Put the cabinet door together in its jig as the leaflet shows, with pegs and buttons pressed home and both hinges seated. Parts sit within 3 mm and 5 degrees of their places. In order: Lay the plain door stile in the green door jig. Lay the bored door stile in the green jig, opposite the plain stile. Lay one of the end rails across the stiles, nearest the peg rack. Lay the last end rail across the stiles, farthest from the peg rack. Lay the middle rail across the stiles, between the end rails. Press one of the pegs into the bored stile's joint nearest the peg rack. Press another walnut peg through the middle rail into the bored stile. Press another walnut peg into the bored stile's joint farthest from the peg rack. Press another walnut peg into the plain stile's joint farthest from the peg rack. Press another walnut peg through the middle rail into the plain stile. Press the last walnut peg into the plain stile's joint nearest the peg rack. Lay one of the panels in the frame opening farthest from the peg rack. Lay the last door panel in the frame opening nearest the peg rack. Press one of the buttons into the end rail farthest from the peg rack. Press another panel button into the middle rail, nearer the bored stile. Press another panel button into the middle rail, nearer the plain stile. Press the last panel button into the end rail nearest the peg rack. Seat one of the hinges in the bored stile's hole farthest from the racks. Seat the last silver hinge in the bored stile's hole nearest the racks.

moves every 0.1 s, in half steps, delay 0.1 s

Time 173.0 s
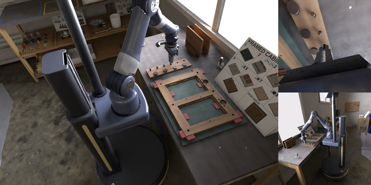C547 R536698498500600500469500595008e499578449

R531454446501500502500
R543482425
R549498415500500500500
R549500415
R549500415
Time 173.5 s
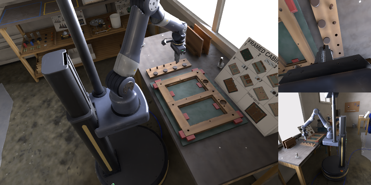C547 R547690479499600501469499595008e501573438

R549500415
R548500418
R545498422
R546496419
R545496417
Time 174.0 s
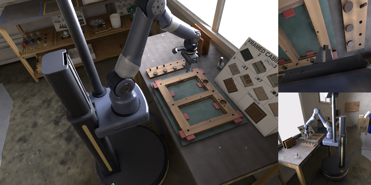C547 R560690457499600501469499595008e507572428

R546498414
R549500415
R550500417
R548502418
R550502417
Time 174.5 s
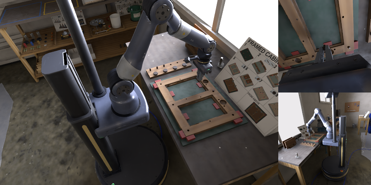C547 R572690436499600501469499595008e514574418

R550502417
R550500417
R546500419
R546498419
R547498416
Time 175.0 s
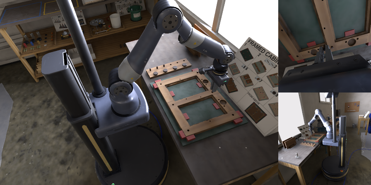C547 R586690414499600501469499595008e521579408

R547498416
R545502417
R543510421
R540520429
R530526447
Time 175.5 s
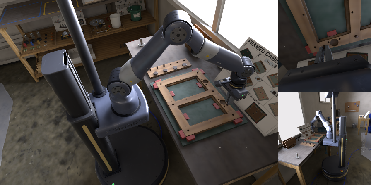C547 R598692392499600501469499595008e530587397

R518526467
R507514484
R502504495
hold
hold
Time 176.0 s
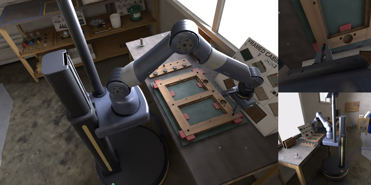C547 R602696385500600500469500595008e533590395

hold
hold
R497498502
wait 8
R498500501
R497504499
R496506500
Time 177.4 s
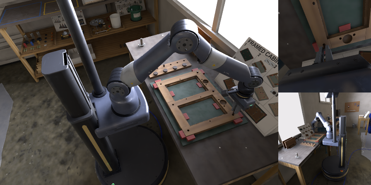C547 R602697386500600500469500595008e533590395

R495506498
R497504499
R499504498
R500504500
R500508500
R500512500
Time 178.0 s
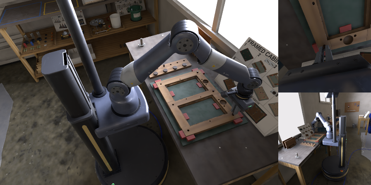C547 R601698386500600500469500595008e533591395

R500498500
hold
R497500499
hold
hold
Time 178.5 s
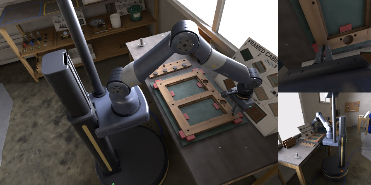C547 R601698385500600500469500595008e533591395

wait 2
R499500498
R499502498
hold
R499502498
R499504498
R498504501
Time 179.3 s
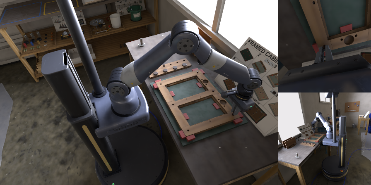C547 R601699385500600500469500595008e533591395

R498502501
R498504501
hold
R497502499
R497502499
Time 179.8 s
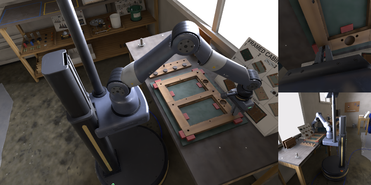C547 R601700385500600500469500595008e534592395

R499504498
R499504498
R499504498
R499504498
R497506499
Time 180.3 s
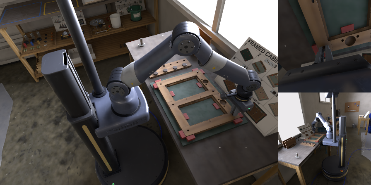C547 R601701385500600501469499595008e534592395

hold
R500506500
R500498500
hold
hold
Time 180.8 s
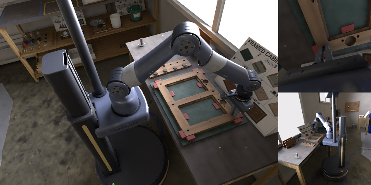C547 R601701385499600500469500595008e534592395

R497498499
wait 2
R500502500
R500508500
R500514500
R500518500
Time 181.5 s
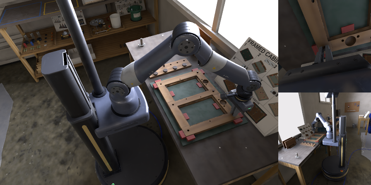C547 R601701385499600500469500595008e534593395

R498522501
R497524499
R497522499
R497522499
R497526499
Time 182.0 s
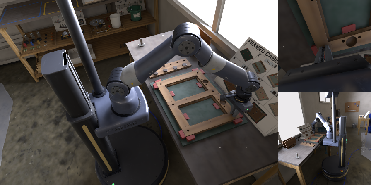C547 R601703385500600500469500595008e535593395

R497528499
hold
R497530499
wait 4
R499510498
R497516499
R496514497
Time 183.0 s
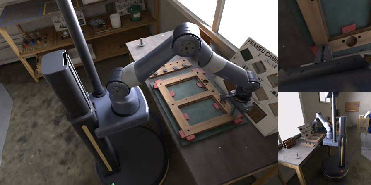C547 R601703385500600500469500595008e535593395

R496510497
R496506497
R496504500
hold
hold
R497498499500500500500
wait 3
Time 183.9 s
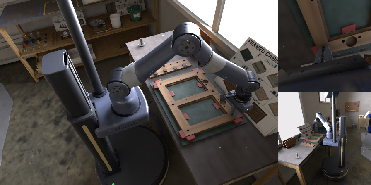C547 R601703385500600500469500595008e535593395

R500498500500500500522
hold
hold
hold
R497500499
hold
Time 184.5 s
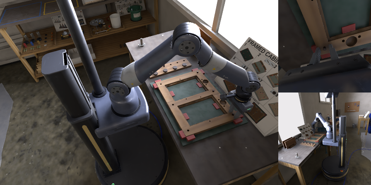C547 R601703385500600500469500595030e535593395

hold
hold
R497480499
R493460504
R482450521498500501500
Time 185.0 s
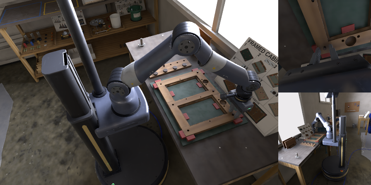C547 R600697386500600500469500595030e533591395

R467454544
R455470562
R445490574
R439500580
R440500577
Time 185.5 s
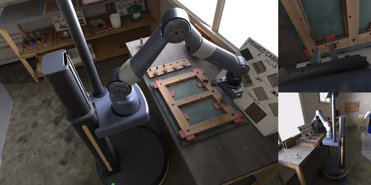C547 R587693404500600499469501595030e524581404

R442498576
R445498577
R445498577
R446496579
R445496577
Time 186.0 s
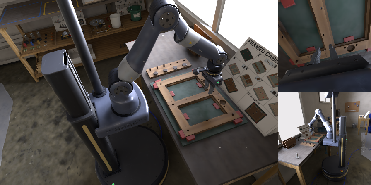C547 R574692424500600499469501595030e515574414

R443498578
R441500579
R443500578
R445500574
R445498574
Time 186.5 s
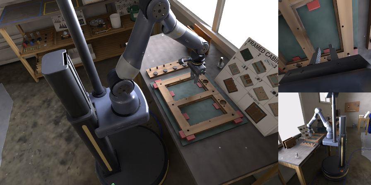C547 R558692447500600499469501595030e507571423

R444498575
R441500575
R444500575
R445500574
R444500575
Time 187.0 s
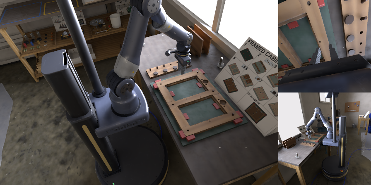C547 R542692468500600499469501595030e500570432

R442502576
R444502573
R445504574
R444516573
R448530566
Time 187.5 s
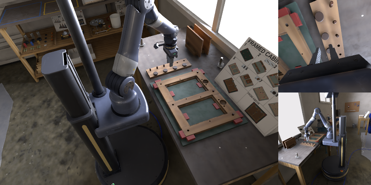C547 R529694487500600499469501595030e494573443

R464532546
R480528525
R490516510
R497504502
hold
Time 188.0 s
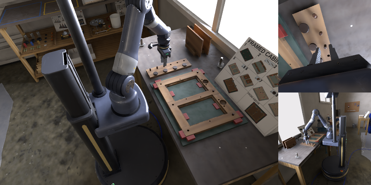C547 R523700494499600499469501595030e494576450

hold
hold
R501498497
R503498496
R503500496
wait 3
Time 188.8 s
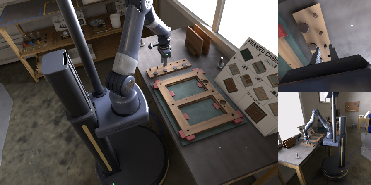C547 R524700494499600499469500595030e494576450

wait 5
R501500497
R501504497
R499508498
R500510500502500499500
R500512500
R500512500
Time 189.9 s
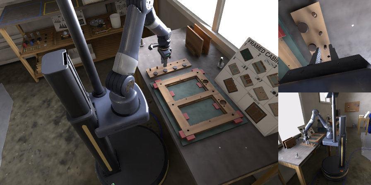C547 R524703494500600500469500595030e495577451

R500510500
R500506500
hold
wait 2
R499498498500500500470
hold
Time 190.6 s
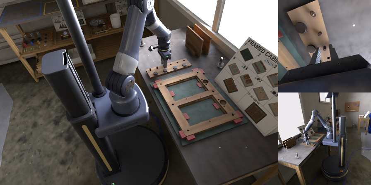C547 R524705494500600500469500595030e496578452

hold
hold
hold
hold
hold
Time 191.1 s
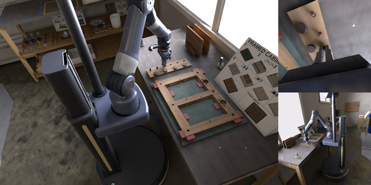C547 R524705494500600500469500595008e496578452

hold
R501478497
R502454495
R502434483
R503432464
R506456437
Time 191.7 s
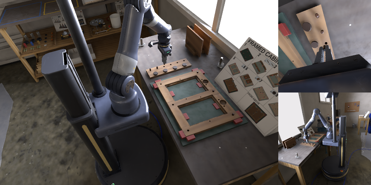C547 R524692491500600500469500595008e491572443

R509484414500500500500
R512498404
R514500407
R515500404
R514500407
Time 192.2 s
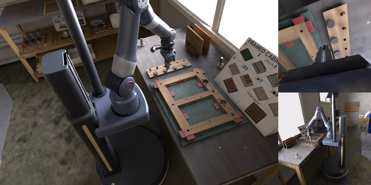C547 R528691464500600501469499595008e490566430

R514500407
R512500406
R512500406
R512500404
R514500403
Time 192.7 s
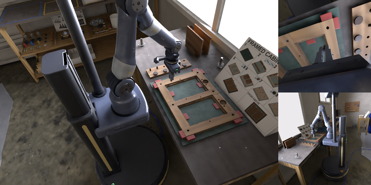C547 R531691441500600501469499595008e488563418

R514500403
R517498403
R518496405
R516498406
R515500404
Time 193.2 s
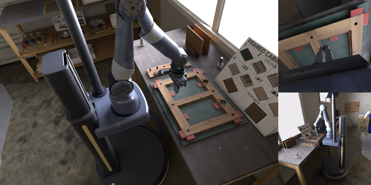C547 R535690413500600501469499595008e488562408

R515500404
R513500405
R513500405
R516500406
R516502406
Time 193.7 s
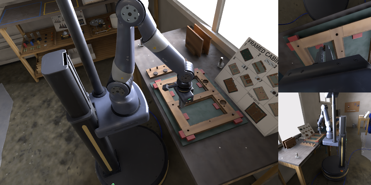C547 R539691388500600501469499595008e491563399

R519504407
R517512408
R515520413
R511526434
R506524462
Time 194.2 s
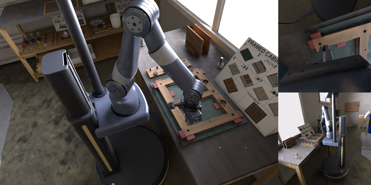C547 R542695368500600501469499595008e498567388

R504516482
hold
R500500500
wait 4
R499500503
hold
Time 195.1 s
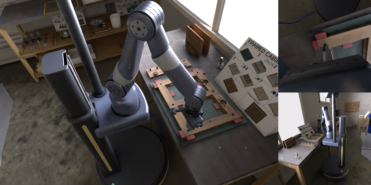C547 R542697366500600500469500595008e500568387

hold
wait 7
R498504501
R496506500
R496506500
R498506501
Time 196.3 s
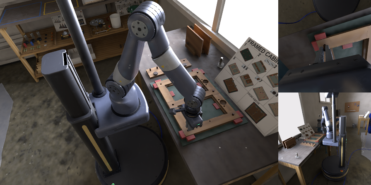C547 R542698366500600500469500595008e501568386

R498506501
R498506501
R498506501
R498506501
R498506501
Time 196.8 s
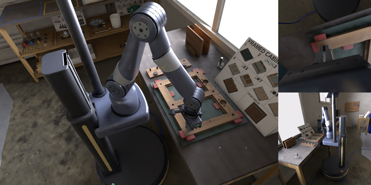C547 R541699366500600500469500595008e502569386

R498506501
R500506500
R500506500
R498506501
R498506501
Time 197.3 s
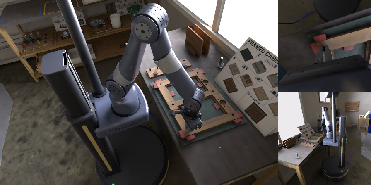C547 R541701366500600500469500595008e503570385

R498508501
R498510501
R498498501
hold
hold
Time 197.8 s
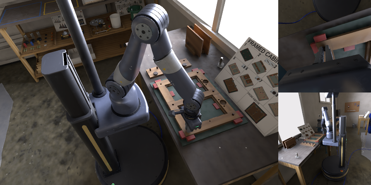C547 R541701366500600500469500595008e503570385

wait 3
R498500501
R499506503
R499510503
R498516501
R498518501
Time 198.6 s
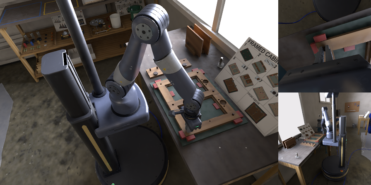C547 R541702366500600500469500595008e504570385

R498516501
R499516503
R499518503
R499520503
hold
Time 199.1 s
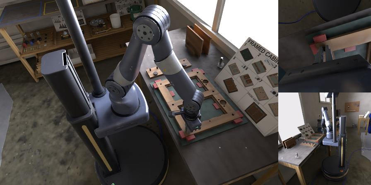C547 R541703366500600500469500595008e505571384

R498522501
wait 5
R500506500
R498508501
R498506501
R498502501
R498500501
R499498503
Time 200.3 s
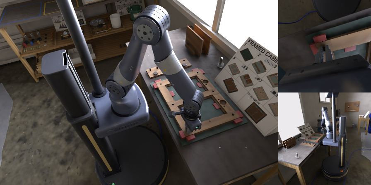C547 R541703366500600500469500595008e504571385

R499496503
hold
hold
hold
R498500501500500500500
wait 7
R498500501500500500522
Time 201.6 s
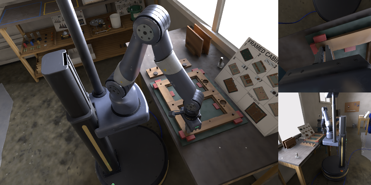C547 R541703366500600500469500595008e504570385

hold
hold
hold
R500500500
hold
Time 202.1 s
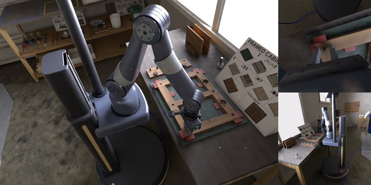C547 R541703366500600500469500595030e504570385

hold
R500476500502500499500
R497454504
R493446525
R490454547
R485470571
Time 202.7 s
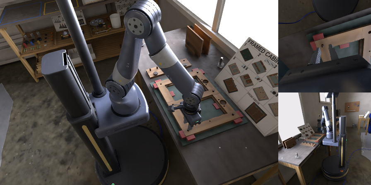C547 R540693371500600500469500595030e495565391

R481488584
R478498591
R479502590
R478502588501502502500
R478502588
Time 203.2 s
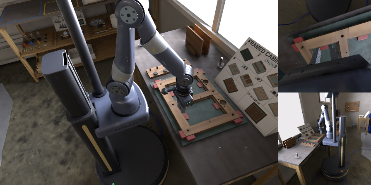C547 R534691397500600499470500595030e489562401

R477502589
R478502591
R478500588
R478500588
R478498588
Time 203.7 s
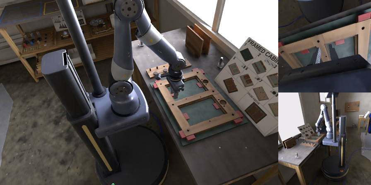C547 R528691421500600499470501595030e485561410

R478498591
R478500591
R478502591
R477502593
R477502589
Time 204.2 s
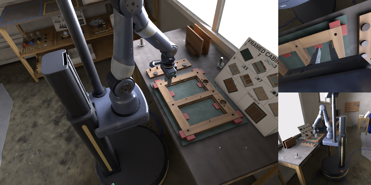C547 R523691443500600499470501595030e485562418

R478500591
R480498587
R481500589
R479502590
R479500590
